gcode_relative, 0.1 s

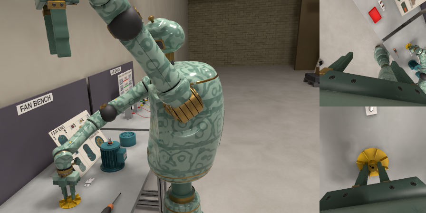R 524 -59 30, 0 1 -100, -96 28 0, 27. L 337 510 718, 0 0 -100, 33 -94 0, 110. Base. Camera 226 1000 732, -14 -95 -28, -99 16 -5

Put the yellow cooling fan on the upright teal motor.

T1 G91 G1 X-0.8 Y-1.4 Z7.3 A0.0 B0.1 C-0.5 S0.0
